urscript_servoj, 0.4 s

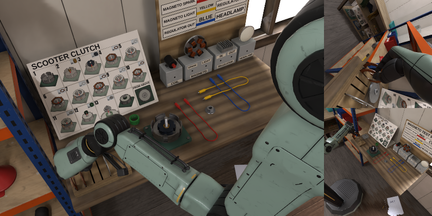R joints -11 2 97 25 -62 -78, 586 172 106, 45 -12 -88, 25 97 -1, 0, tips 20 46 149, 22 66 151, 8 52 89, -13 48 80. Torso joints 833. Camera 29 248 856, 56 -41 -72, -64 -76 -6
servoj([-0.1965, 0.0383, 1.6916, 0.4385, -1.0753, -1.3646])
rq_move(255)
set_thumb([0.020, 0.046, 0.149])
set_index([0.022, 0.066, 0.151])
set_middle([0.008, 0.052, 0.089])
set_ring([-0.013, 0.048, 0.080])
set_torso([0.833])

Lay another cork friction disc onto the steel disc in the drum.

servoj([-0.2011, 0.0392, 1.7067, 0.4283, -1.0869, -1.3535])
set_thumb([0.021, 0.061, 0.143])
set_index([0.024, 0.051, 0.145])
set_middle([0.008, 0.052, 0.086])
set_ring([-0.013, 0.048, 0.076])
